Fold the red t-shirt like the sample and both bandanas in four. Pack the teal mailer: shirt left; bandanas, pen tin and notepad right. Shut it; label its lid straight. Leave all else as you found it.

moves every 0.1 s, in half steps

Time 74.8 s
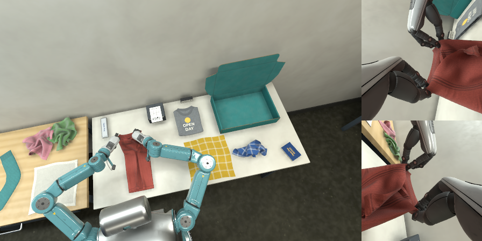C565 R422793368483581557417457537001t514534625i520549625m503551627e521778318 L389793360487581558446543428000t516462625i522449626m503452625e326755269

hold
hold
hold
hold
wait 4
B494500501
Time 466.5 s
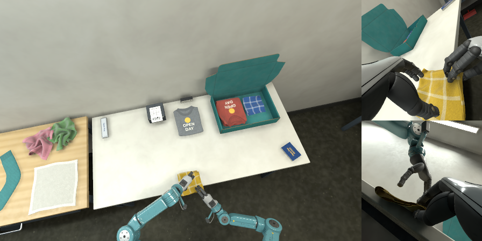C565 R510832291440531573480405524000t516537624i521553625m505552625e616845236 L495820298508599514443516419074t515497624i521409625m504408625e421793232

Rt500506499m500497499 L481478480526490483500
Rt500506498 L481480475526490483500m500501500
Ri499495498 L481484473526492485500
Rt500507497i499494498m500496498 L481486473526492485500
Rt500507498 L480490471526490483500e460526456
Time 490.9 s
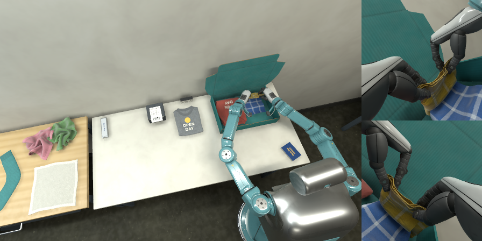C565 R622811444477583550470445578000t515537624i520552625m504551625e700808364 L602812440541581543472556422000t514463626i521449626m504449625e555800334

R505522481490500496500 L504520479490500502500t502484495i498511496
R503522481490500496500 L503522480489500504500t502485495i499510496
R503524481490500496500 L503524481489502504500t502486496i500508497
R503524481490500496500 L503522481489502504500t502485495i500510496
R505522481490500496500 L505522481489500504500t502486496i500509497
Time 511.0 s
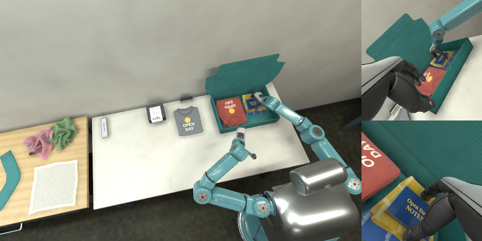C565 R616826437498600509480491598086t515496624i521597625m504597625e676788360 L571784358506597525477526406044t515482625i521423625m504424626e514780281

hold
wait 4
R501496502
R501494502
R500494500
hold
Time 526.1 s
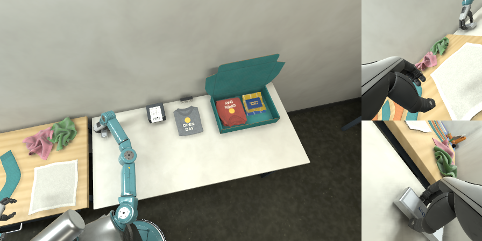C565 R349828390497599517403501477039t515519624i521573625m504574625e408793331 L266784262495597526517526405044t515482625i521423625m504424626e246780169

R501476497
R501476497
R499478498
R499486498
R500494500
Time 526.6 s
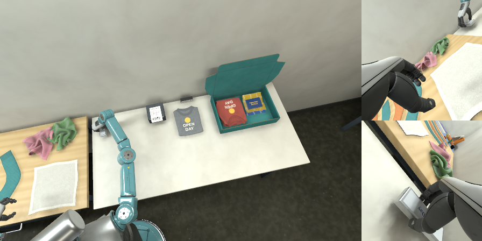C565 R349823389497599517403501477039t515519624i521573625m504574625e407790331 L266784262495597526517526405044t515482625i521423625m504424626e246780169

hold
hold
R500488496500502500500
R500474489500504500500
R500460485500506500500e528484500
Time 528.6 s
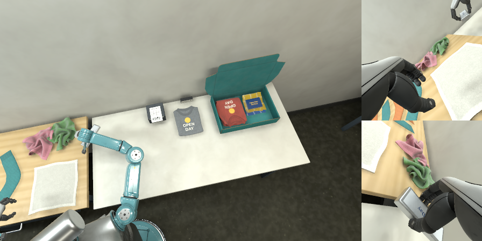C565 R339799362507598516408501540039t515519624i521573625m504574625e421782331 L266784262495597526517526405044t515482625i521423625m504424626e246780169

R478494468500528500500
R478496468500528500500
R477498470500528500500e475482497
R478498472500528500500
R477496470500528500500
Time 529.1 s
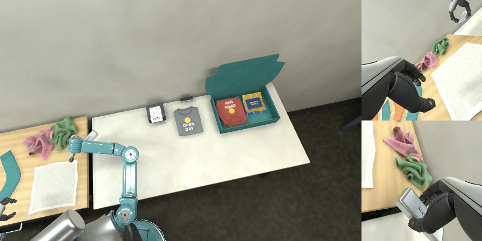C565 R334798354511598513422500562039t515519624i521573625m504574625e414778330 L266784262495597526517526405044t515482625i521423625m504424626e246780169

R478498472500526500500
R479498474500526500500
R479500476500526500500
R484500481500520500500
R488500487500514500500i500484497m500490497
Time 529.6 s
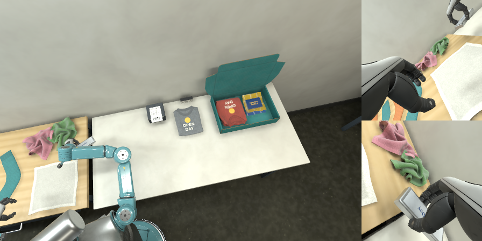C565 R328798347514599510438500579039t515519624i521573625m504574625e405776329 L266784262495597526517526405044t515482625i521423625m504424626e246780169

R493498494
hold
hold
hold
B499497499
B497491494
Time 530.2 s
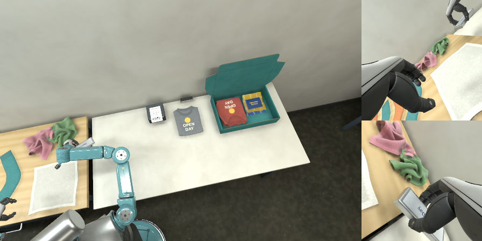C565 R328798347514598510441500580039t515519624i521573626m504573625e404775329 L266784262496597526517526405044t515482625i521423625m504424626e246780170

B494482488
R504500500500502500500 B491473482
B488465477
B485457472
B483450468
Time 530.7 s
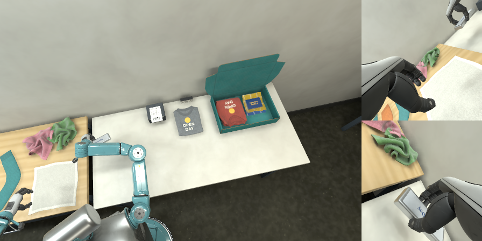C565 R357798356515598509448500585039t515519624i521573626m504573625e431775332 L288784276498597526510526404044t515482625i521423625m504424626e261780185

B481445464
B479442461
B478440460
R500498500 B477438459
B477438459
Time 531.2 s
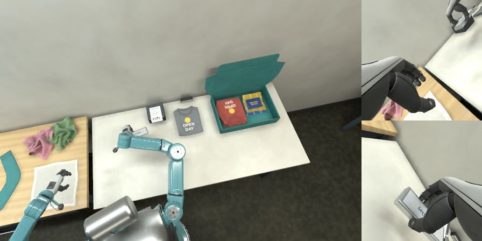C565 R416798368516598506461500592039t515519624i521573626m504573625e486775333 L337784299501597526495526404044t515482625i521423625m504424626e296780213

B478440460
B479443462
B481446464
B483451468
B485458472
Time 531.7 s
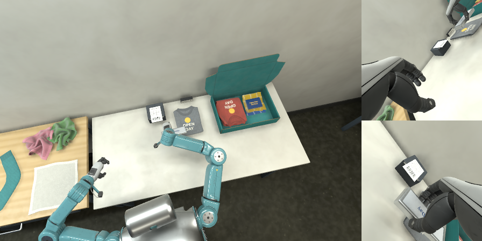C565 R474798370517599504475500597039t515519624i521573626m504573625e538775325 L386784314505597525481526405044t515482625i521423625m504424626e333780235

B488466477
B491474483
B495483489
B498492495
B500496499
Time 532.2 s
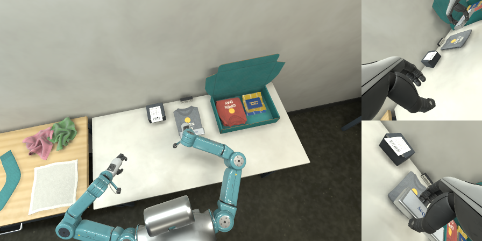C565 R498798369517599503480500598039t515519624i521573626m504573625e559775320 L406784318506597525476526406044t515482625i521423625m504424626e349780242

B500493500
B500485500
Rt503523494 B501477500
B501470500
B501463500
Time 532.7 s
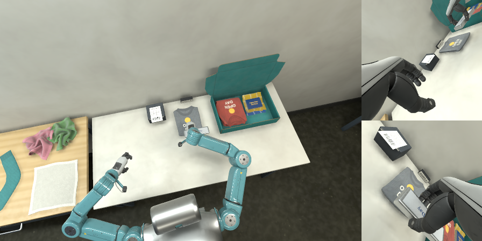C565 R506798371517598503480500598039t516519624i521573626m504573625e568775323 L415784320507597525476526406044t515482625i521423625m504424626e358780244

B502457500
B502452500
B502447500
Rt501524495 B502443501
B502439501
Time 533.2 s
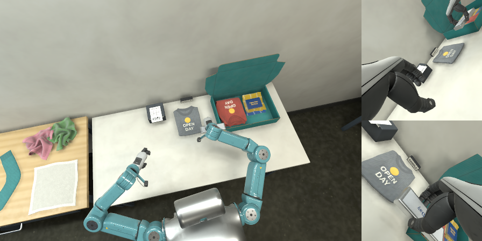C565 R533798378517598503480500598039t516519624i521573626m504573625e595775329 L442784327507597525476526406044t515482625i521423625m504424626e385780250

B502436500
B502433500
B503431500
B503431501
B503431501
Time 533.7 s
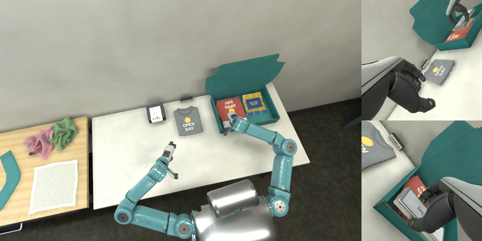C565 R570798387517598503480500598039t516519625i521573626m504573625e631775338 L478784335506597525476526406044t515482625i521423625m504424626e421780259

B502431500
B502432500
B503434500
B503437501
Rt500524494 B502440501
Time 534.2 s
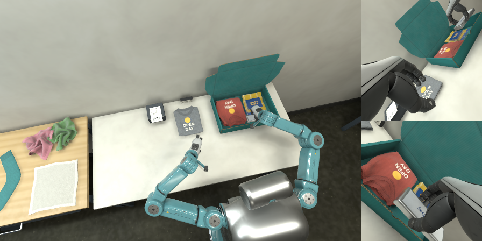C565 R606798396517598503480500598039t516519625i521573626m504573625e667775347 L515784344506597525476526406044t515482625i521423625m504424626e458780268

B502444500
B502449500
B502455500
B501461500
B501467500
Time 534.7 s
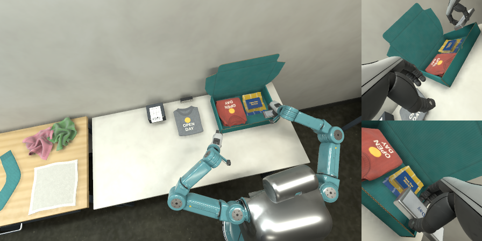C565 R632798402517599503480500598039t515519624i521573626m504573625e694775354 L541784351506597525476526406044t515482625i521423625m504424626e484780274

B501473500
B501480500
B500487500
hold
hold
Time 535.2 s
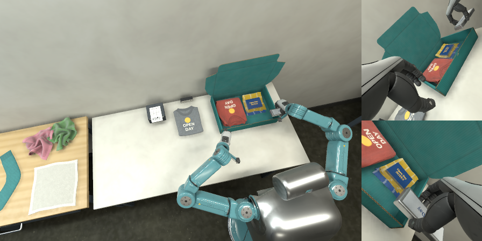C565 R642798404517599503480500598039t515519624i521573626m504573625e703775356 L551784353506597525476526406044t515482625i521423625m504424626e494780277

hold
hold
hold
R491500504
R481500506
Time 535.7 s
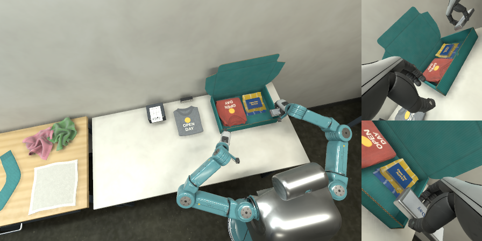C565 R641798405517598503480500598039t515519624i521573626m504573625e702775356 L550784353506597525476526406044t515482625i521423625m504424626e494780276

R470502510
R462502513
R458504513
R458506513
R460508512
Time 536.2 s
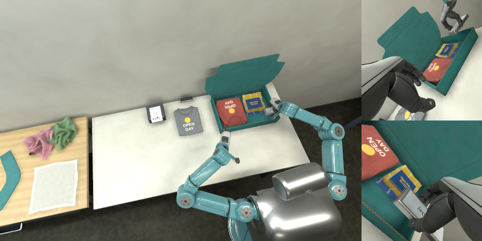C565 R631798408517598503480501598039t515519624i521573626m504573625e693775358 L550784353506597525476526406044t515482625i521423625m504424626e494780276

R460508512
R461510511500500500500
R464514512
R464522512498500501500
R463528511497500499500
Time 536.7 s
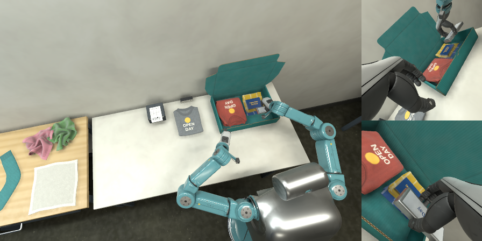C565 R621802411517599502480502598039t515519624i521573626m504573625e682776359 L550784353506597525476526406044t515482625i521423625m504424626e494780276

R465534510497500499500
R473536507497500499500
R483538505
R490538502498500501500e496512501
R496540500
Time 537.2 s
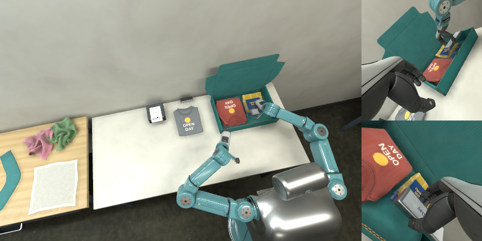C565 R615812412518598499480504598039t515519624i521573626m504573625e676780359 L550784353506597525476526406044t515482625i521423625m504424626e494780276

R498540501
R500544500498500501500
R500542500
R500534500
R500524500499500498500
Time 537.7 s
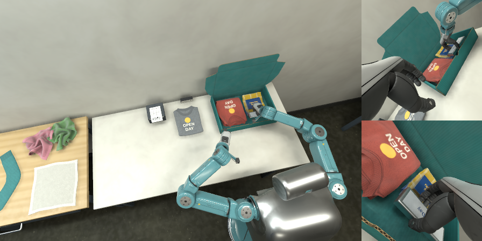C565 R614823412518598498480505598039t515519624i521573626m504573625e677785360 L550784353506597525476526406044t515482625i521423625m504424626e494780276

R500512500
hold
R500500500
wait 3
R499500498
R497500499
hold
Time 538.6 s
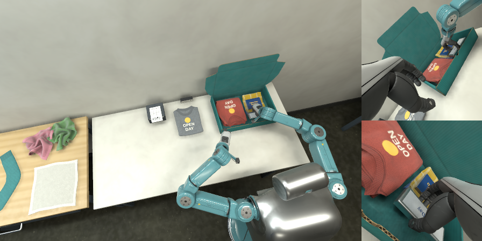C565 R614825412518598498480506598039t515519624i521573626m504573625e677786360 L550784353506597525476526406044t515482625i521423625m504424626e494780276

hold
hold
R500500496
R501502493
R503504492503500501500t502524494
R503506490
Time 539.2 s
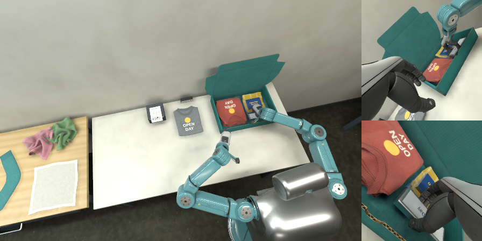C565 R614825411518598499480505598039t515519624i521573626m504573625e678787360 L550784353506597525476526406044t515482625i521423625m504424626e494780276

R502508488503500501500
R501508491503500501500
R501510493503500501500
R502510495502500499500
R500510496502500499500
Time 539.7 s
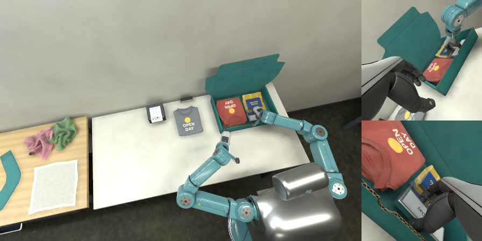C565 R615828409517598501480502598039t515519624i521573626m504573625e680789360 L550784353506597525476526406044t515482625i521423625m504424626e494780276

R499510498503500501500
R499510498
R502508499502500499500
R500504500
hold
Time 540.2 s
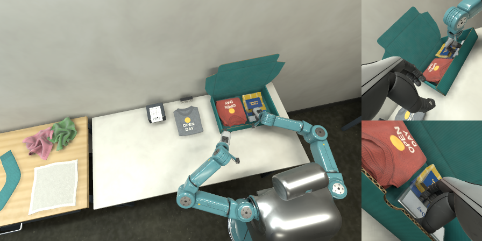C565 R615830409517598503480501598039t515519624i521573626m504573625e681790360 L550784353506597525476526406044t515482625i521423625m504424626e494780276

Rt502526494i499482496
hold
Rt502525494i499483496
Rt501518496i500489497m500494498
Rt500505499i500499499m500502499
Rt500496500i500507500m500507500
Rt500495500i500508500m500507500
Rt500494500i500507500m500506500
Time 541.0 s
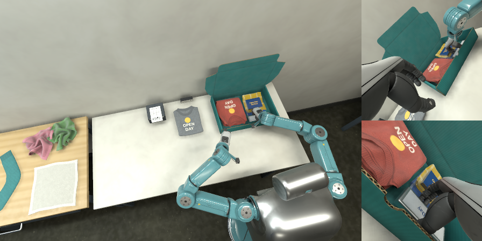C565 R615830409517598503480501598049t515515624i521579625m504579625e681790360 L550784353506597525476526406044t515482625i521423625m504424626e494780276

Ri500503500m500502500
Rt500499500
Ri500499500
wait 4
R500496500
R500492500
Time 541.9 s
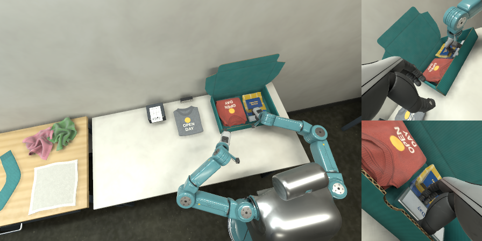C565 R615829409517598503480501598052t515513624i521580625m504581625e681790360 L550784353506597525476526406044t515482625i521423625m504424626e494780276

R500488500
R500484500
R500470500e497478499
R500458500e499472498
R501450497503500501500e501472497
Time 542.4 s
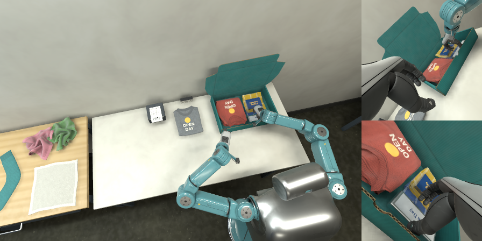C565 R615822409517598503480500598052t515513624i521580625m504581625e680786360 L550784353506597525476526406044t515482625i521423625m504424626e494780276

R503448497505500502500
R506446498507500501500
R507446497507500501500
R510450498507500501500
R514452497
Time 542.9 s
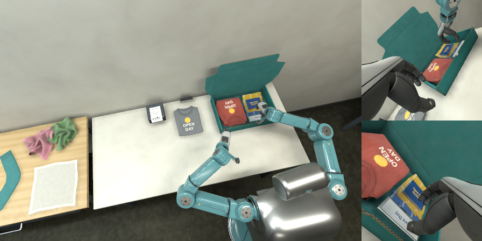C565 R617808408515598509480494598052t515513624i521580625m504581625e682779359 L550784353506597525476526406044t515482625i521423625m504424626e494780276

R512462497504500500500
R507472497504500500500
R504486499
hold
hold
hold
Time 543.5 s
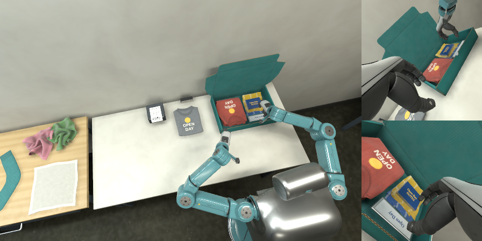C565 R618803408515598511480492598052t515513624i521580625m504581625e684777359 L550784353506597525476526406044t515482625i521423625m504424626e494780276

R503488501505500502500
R506472504511500506500
R510454509517498510500e526482496
R512444514520496513500
R513438516523496514500
